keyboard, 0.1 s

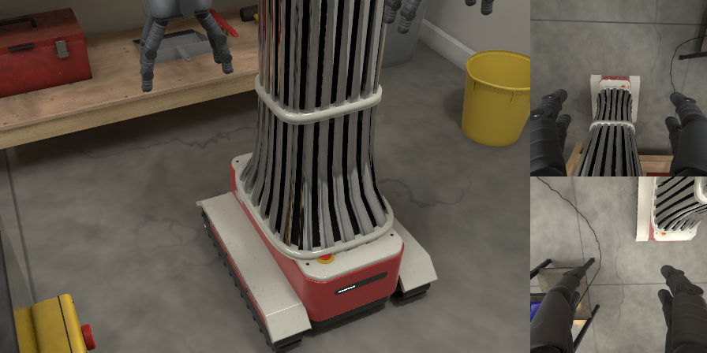R -126 454 828, 0 100 0, 91 0 41, 100, tips 18 -52 154, 18 64 151, -18 64 151, -18 -64 151. L 257 377 856, 0 100 0, -91 0 -41, 126, tips 18 74 147, 18 -74 147, -18 -74 147, -18 74 147. Camera 1310, 0 63 78, 100 0 0

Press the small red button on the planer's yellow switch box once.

R> x100 thumb 0 21 -11 index 0 -12 -1 middle 0 -12 -1 ring 0 12 -1
